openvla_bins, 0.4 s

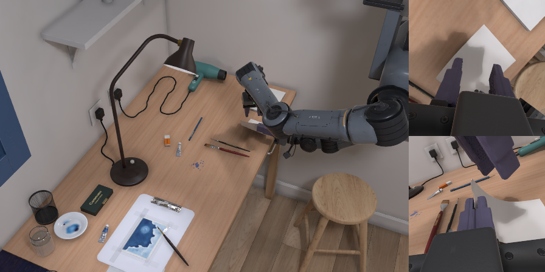R 230 -34 1968, -92 -27 30, 40 -52 76, 4. L 201 -99 1986, 2 49 87, 100 -9 3, 40. Base. Camera 2139, -1 -73 -68

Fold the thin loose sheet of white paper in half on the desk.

132 120 133 76 112 145 0 130 124 121 136 153 150 109 128 128 128
